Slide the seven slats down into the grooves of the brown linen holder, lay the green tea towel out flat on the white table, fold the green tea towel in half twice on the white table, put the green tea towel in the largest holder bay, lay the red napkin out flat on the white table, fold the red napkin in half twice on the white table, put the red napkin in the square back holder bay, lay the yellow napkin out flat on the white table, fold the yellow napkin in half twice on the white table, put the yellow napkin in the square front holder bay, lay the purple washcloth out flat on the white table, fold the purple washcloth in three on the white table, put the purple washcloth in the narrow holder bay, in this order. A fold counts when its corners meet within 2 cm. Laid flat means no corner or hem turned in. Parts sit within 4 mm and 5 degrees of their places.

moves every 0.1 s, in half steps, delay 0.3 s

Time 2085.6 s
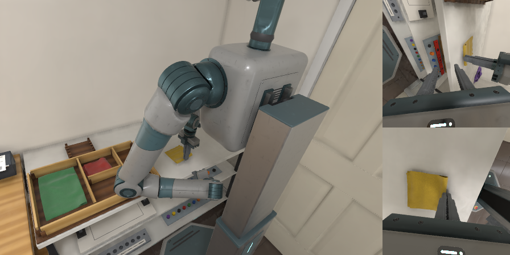C534 R517712482499600500569500428003e565602537 L532710444480561577461423551051e463653380

R502480501501500498505
R496482509
R489484517500500500506
R481488528500500500500
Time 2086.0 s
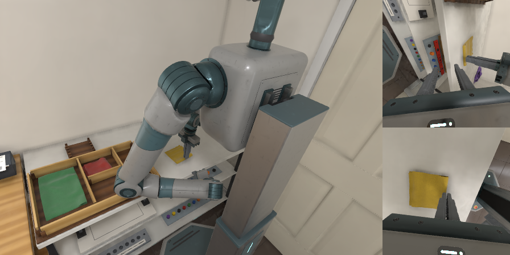C534 R517709482499600500569500428003e565601538 L532710444480561577461423551051e463653380

R476492537500500500505
R473494545
R471494548500500500505
R470494550
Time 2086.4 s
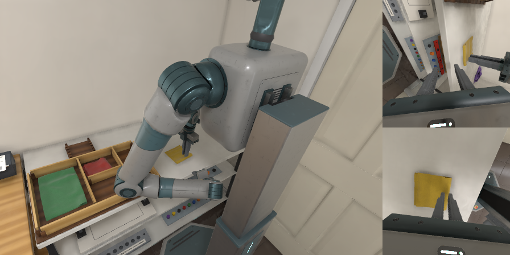C534 R515707485500600500569500428017e565598539 L532710444480561577461423551051e463653380

R471496548500500500503e490478507
R476498542
R479500534
R485504523
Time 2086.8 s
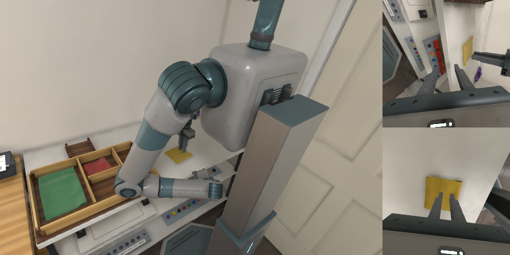C534 R510706494500600500569500428025e564595541 L532710444480561577461423551051e463653380

R489506514
R493508510
R495506506
hold
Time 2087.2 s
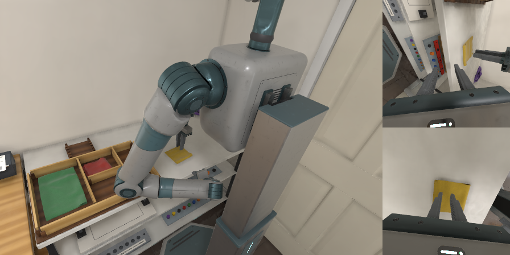C534 R507707499500600500569500428024e563592541 L532710444480561577461423551051e463654380

hold
hold
hold
hold
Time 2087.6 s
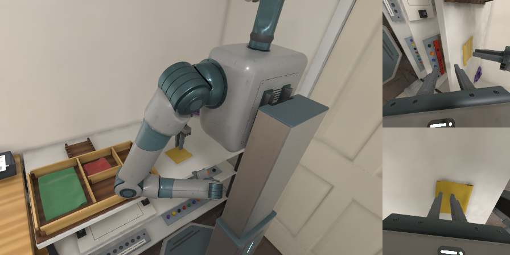C534 R506708501500600500569500428024e563593541 L532710444480561577461423551051e463654380

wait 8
R501502498
R501504498
R502508497
R502510497
R502514497
R501514498
R500514497
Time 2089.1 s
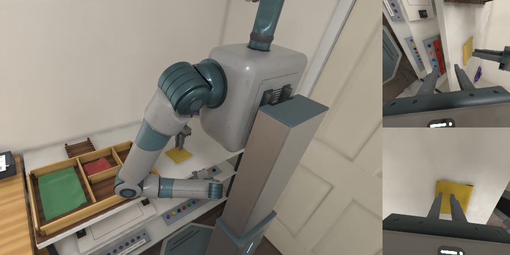C534 R506709500500600500569500428024e563593541 L532710444480561577461423551051e463654380

R500514497502500501500
R500514497
R501514498
R501512498
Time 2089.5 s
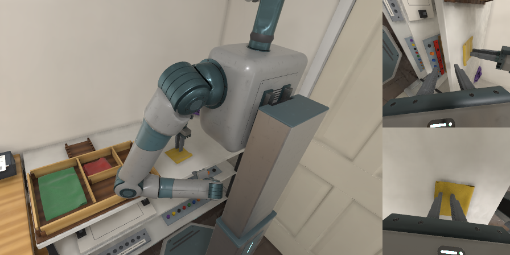C534 R506712500500600500569500428024e563595540 L532710444480561577461423551051e463654380

R502508497
R504504495
R506502492
R510502487
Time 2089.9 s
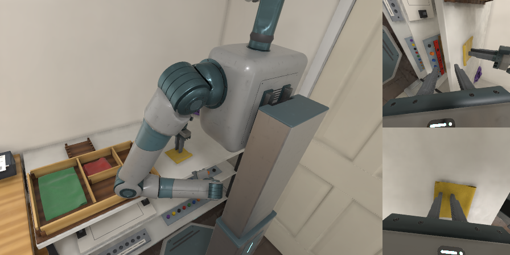C534 R506714500500600500569500428024e562597539 L532710444480561577461423551051e463654380

R512502484
R516502482500502500500
R517502481
R520502480
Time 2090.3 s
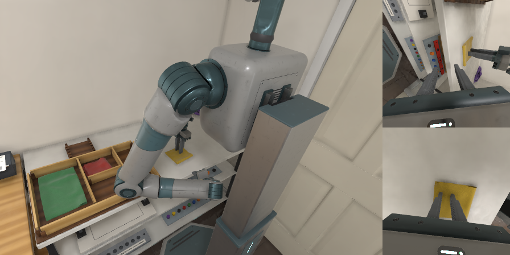C534 R506714499499600501569501428025e563598539 L532710444480561577461423551051e463654380

R519502479
R517502481498502499500
R515502484
Re497500498
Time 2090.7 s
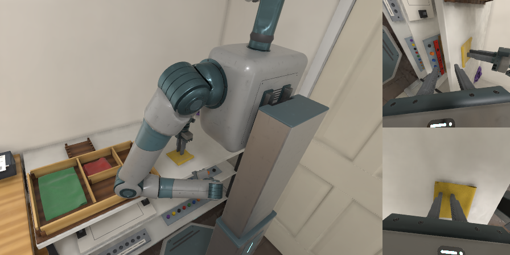C534 R509714496499600501568501427024e564599539 L532710444480561577461423551051e463654380

hold
hold
hold
hold
